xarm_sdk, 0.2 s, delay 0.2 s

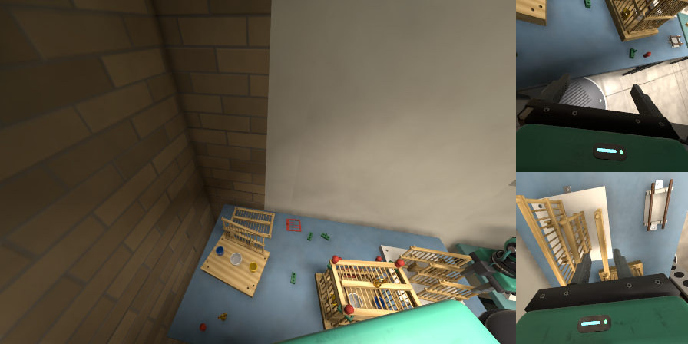R 209 -759 236, 0 -1 -100, -94 34 0, 40. L 113 14 168, 30 -66 -69, -70 -64 32, 110. Base. Head -10 40. Camera 133 -18 892, 75 -13 -64, -17 -98 0
right.set_servo_cartesian([209.4, -759.5, 236.2, -179.9, -0.5, -109.7])
right.set_gripper_position(310)
left.set_servo_cartesian([112.5, 14.0, 168.0, 155.1, -40.8, -30.5])
left.set_gripper_position(850)
base.move(0.0, 0.0, 0.0)
head.move(-10.1, 40.1)

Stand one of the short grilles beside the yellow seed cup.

right.set_servo_cartesian([203.5, -765.2, 231.8, -179.8, -0.9, -110.6])
left.set_servo_cartesian([112.7, 14.2, 167.8, 155.0, -40.7, -30.5])
